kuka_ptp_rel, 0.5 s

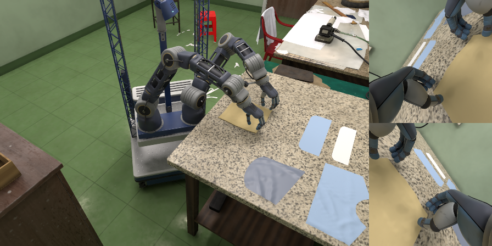R joints -68 25 -30 79 26 41 -21, 597 327 791, 3 4 -100, 62 78 5, 28, tips 13 19 105, 18 60 105, 3 60 105, -10 60 102. L joints -55 -52 -61 116 111 -63 -136, 490 440 791, 4 2 -100, -82 -58 -5, 28, tips 12 -19 105, 17 -59 106, 4 -60 105, -11 -60 102. Torso joints 144. Camera 1387 -137 1602, -72 13 -68, 20 98 -3

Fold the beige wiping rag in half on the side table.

R: PTP_REL {A1 -0.02, A2 -0.21, A3 0.02, A4 0.35, A5 -0.04, A6 -0.16, A7 -0.09}
R: GRIP(27.9)
L: PTP_REL {A1 0.04, A2 0.04, A3 0.09, A4 0.02, A5 0.06, A6 -0.04, A7 0.03}
L: GRIP(28.3)
